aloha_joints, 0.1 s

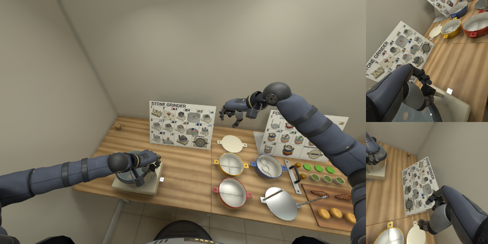R joints 47 51 -42 109 70 -71 -2, 531 -199 377, 0 0 -100, 70 71 0, 27, tips 14 18 124, 15 75 126, 6 44 74, -10 40 66, -22 39 60. L joints 41 57 -83 117 31 -39 32, 404 149 174, -1 -1 -100, -72 70 0, 29, tips 12 -24 124, 24 -63 125, 6 -72 125, -10 -42 57, -22 -42 51. Torso joints 921. Base. Head 0 49. Camera 128 0 829, 66 0 -75, 0 -100 0
[0.714, 0.991, -1.442, 2.038, 0.541, -0.679, 0.554, 0.30, 0.012, -0.024, 0.124, 0.024, -0.063, 0.125, 0.006, -0.072, 0.125, -0.010, -0.042, 0.057, -0.022, -0.042, 0.051, 0.819, 0.893, -0.740, 1.898, 1.221, -1.242, -0.039, 0.28, 0.014, 0.018, 0.124, 0.015, 0.075, 0.126, 0.006, 0.044, 0.074, -0.010, 0.040, 0.066, -0.022, 0.039, 0.060, 0.921, 0.000, 0.000, 0.000, 0.001, 0.850]

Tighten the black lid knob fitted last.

[0.714, 0.991, -1.442, 2.038, 0.542, -0.679, 0.553, 0.43, 0.013, -0.018, 0.124, 0.024, -0.074, 0.125, 0.006, -0.074, 0.125, -0.010, -0.041, 0.062, -0.021, -0.039, 0.056, 0.819, 0.893, -0.740, 1.898, 1.221, -1.242, -0.039, 0.28, 0.014, 0.017, 0.124, 0.015, 0.075, 0.126, 0.006, 0.044, 0.074, -0.010, 0.040, 0.065, -0.022, 0.040, 0.059, 0.921, 0.000, 0.000, 0.000, -0.001, 0.848]
